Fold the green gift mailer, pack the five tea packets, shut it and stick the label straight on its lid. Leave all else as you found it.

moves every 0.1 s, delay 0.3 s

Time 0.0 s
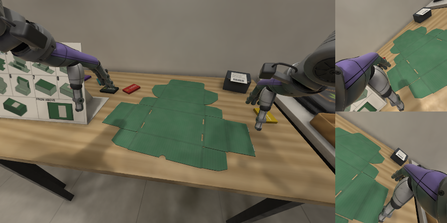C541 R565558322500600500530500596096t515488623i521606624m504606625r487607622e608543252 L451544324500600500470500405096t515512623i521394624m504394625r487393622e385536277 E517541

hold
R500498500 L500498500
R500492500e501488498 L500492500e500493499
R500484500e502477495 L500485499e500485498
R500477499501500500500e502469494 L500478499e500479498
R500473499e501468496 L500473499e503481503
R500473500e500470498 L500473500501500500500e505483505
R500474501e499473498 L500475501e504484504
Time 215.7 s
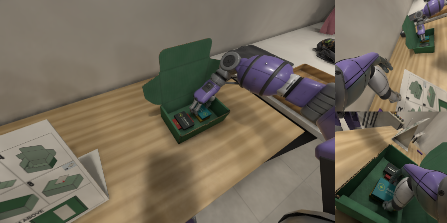C552 R539610343500600500412500452050t515513624i524578625m507578625r490543555e599552298 L420531278500600500466500406069t515495625i524411625m506411625r490460566e380523202 E480552

Rt500499500i500502500m500502500
Rt500499500i500502500m500502500
Rt500495500i500506500m500506500r500499502
Rt501493500i500509500m500508500r500499505
Rt501495500i500507500r500499505
Rr500499505
Rr500499505
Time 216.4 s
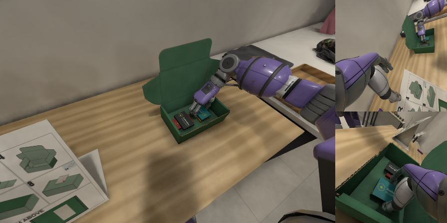C552 R539612343500600500412500452058t514509624i524581625m507582625r490543556e599553298 L420531278500600500466500406069t515495625i524411625m506411625r490460566e380523202 E480552

Rr500499505
R500497501r500499504
R501484501t500501500
R501469501
R500455500
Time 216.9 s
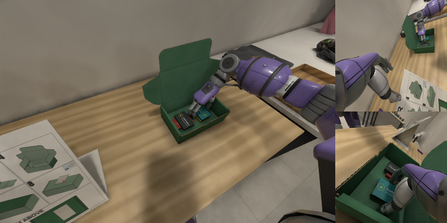C552 R539612343500600500412500452069t515504624i524588625m507589625r490541565e599553298 L420531278500600500466500406069t515495625i524411625m506411625r490460566e380523202 E480552

R498448500t500499500i500502500m500502500
R494448494499501500500
R489453487499502500500t500498500i500503500m500502500
R483456480500503500500t500498500e506484500
R480460477500503500500t500497500i500502500m500502500
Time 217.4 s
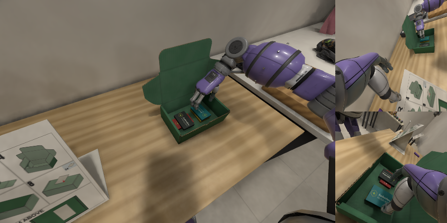C552 R539595343500600501412500452069t515505624i524589625m507589625r490540566e601548299 L420531278500600500466500406069t515495625i524411625m506411625r490460566e380523202 E480552

R477462475499502500500
R475462474499502500500t500497500i500502500m499503500
R474464474499502500500
R473465473500502501500i500502500
R472467472500502501500m500501500
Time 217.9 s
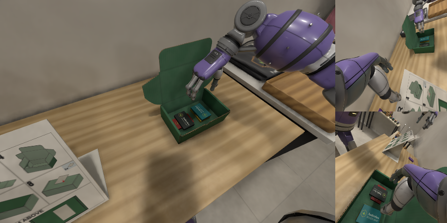C552 R529570332501600500410501456076t515501624i524592626m507592625r490540566e602540300 L420531278500600500466500406069t515495625i524411625m506411625r490460566e380523202 E480552

R472468470499502501500
R472469470499502500500e484490515
R471470470499502500500
R470471469500502500500
R468472469500503501500
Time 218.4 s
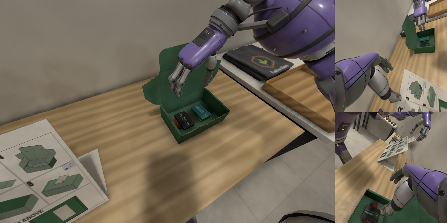C552 R517554319500600500409500459080t515499624i524594626m506594625r490540566e597537305 L420531278500600500466500406069t515495625i524411625m506411625r490460566e380523202 E480552

R468475469
R467478468499502501500
R465481469499502500500
R466483471500503500500e463479514
R477489481
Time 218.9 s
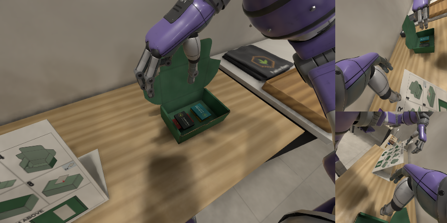C552 R501539303500600501407501463080t515499624i524594626m506594625r490540566e583531315 L420531278500600500466500406069t515495625i524411625m506411625r490460566e380523202 E480552

hold
R500500500499500501500
hold
B500500501
B501501506
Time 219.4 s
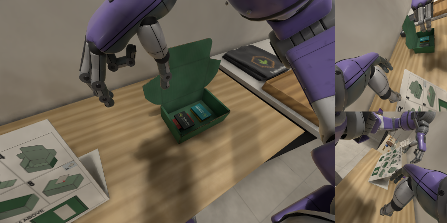C552 R488532292501600501406501466080t515499624i524594626m506594625r490540566e569523320 L420531278500600500466500406069t515495625i524411625m506411625r490460566e380523202 E480552

B501503516
B502505529
B503507541
B504508551
B505509560
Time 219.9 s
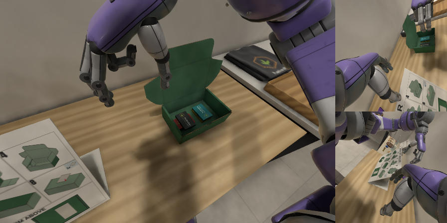C552 R488532292500600500406500466080t515499624i524594626m506594625r490540566e569524320 L420531278500600500466500406069t515495625i524411625m506411625r490460566e380523202 E480552

B505511568
B506512575
B506513580
B506514582
B506514581
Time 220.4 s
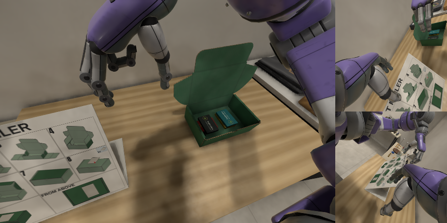C552 R488532292500600500406500466080t515499624i524594626m506594625r490540566e569524320 L420531278500600500466500406069t515495625i524411625m506411625r490460566e380523202 E480552

B506513581
B505512577
B505512572
B505511567
B505509558
